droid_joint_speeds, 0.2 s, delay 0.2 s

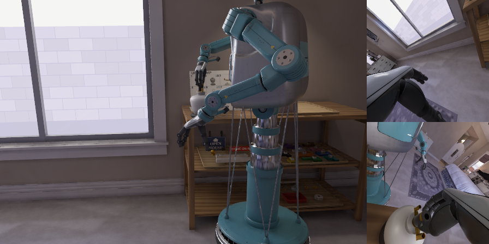R joints 99 50 -110 94 126 -53 -68, 461 -189 941, 0 -1 -100, -8 100 -1, 22, tips 15 28 124, 24 65 125, 6 66 125. L joints -56 22 20 125 33 -30 -4, 180 374 748, 0 0 -100, -100 0 0, 96, tips 15 12 123, 21 -106 124, 4 -106 125. Torso joints 325. Base. Camera -387 1330 1097, 53 -82 -22, -84 -54 -2

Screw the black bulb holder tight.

[0.58, -0.01, -0.69, 0.50, -1.25, 0.64, 2.22, 0.93, 0.000, 0.000, 0.000, 0.000, 0.000, 0.000, -0.005, -0.005, -0.004, -0.03, 0.00, 0.03, 0.06, 0.01, -0.03, 0.02, 0.00, 0.000, 0.000, 0.000, 0.000, 0.000, 0.000, 0.000, 0.000, 0.000, -0.016, 0.000, 0.000, 0.00]
